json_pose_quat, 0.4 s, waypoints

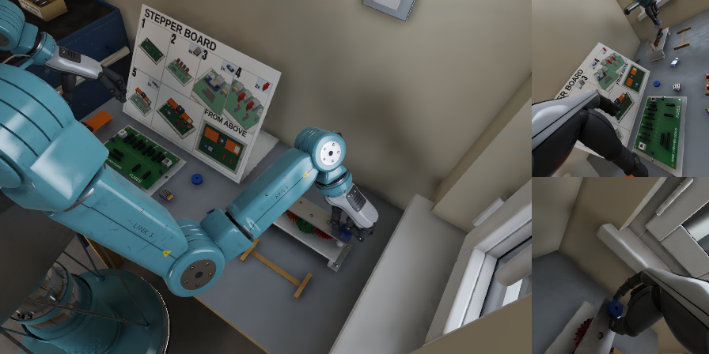R 281 -637 118, 0 0 -100, -32 -95 0, 16, tips 8 25 124, 23 68 125, 6 44 71. L 367 -15 180, 0 0 -100, -59 80 0, 96, tips 15 12 123, 21 -106 124, 4 -106 125. Base. Camera -120 -539 786, 57 12 -81, 31 -95 7
{"right": {"position": [0.281, -0.637, 0.118], "rotation": [0.001, 0.987, -0.163, -0.001], "gripper": 0.016, "thumb": [0.008, 0.025, 0.124], "index": [0.023, 0.068, 0.125], "middle": [0.006, 0.044, 0.071]}, "left": {"position": [0.367, -0.015, 0.180], "rotation": [0.001, -0.312, 0.950, -0.001], "gripper": 0.096, "thumb": [0.015, 0.012, 0.123], "index": [0.021, -0.106, 0.124], "middle": [0.004, -0.106, 0.125]}, "base": [0.000, 0.000, 0.000]}

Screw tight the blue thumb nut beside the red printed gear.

{"right": {"position": [0.281, -0.637, 0.119], "gripper": 0.000, "thumb": [0.004, 0.040, 0.123], "index": [0.027, 0.054, 0.124]}}
